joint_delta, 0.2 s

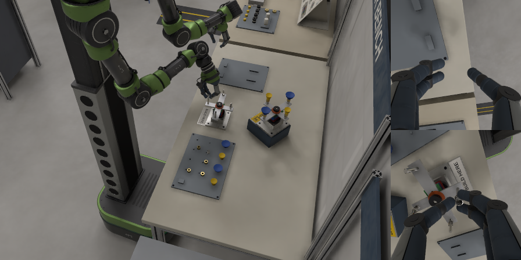R joints -65 11 88 -40 -91 -102, 337 171 155, 0 0 -100, -96 28 0, 2, tips 0 -10 145, 12 11 147, -12 8 146. L joints 59 8 86 -40 -105 -78, 237 609 121, -1 0 -100, -97 22 1, 36, tips 0 27 145, 12 -26 147, -12 -26 146. Torso joints 841. Base. Camera 709 -1020 1374, -22 61 -76, 94 35 1

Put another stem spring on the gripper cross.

R500501488500509507498t500502500i500497499m500499500 L500500500500500500499t500500500i500500500m500500500 B500500500
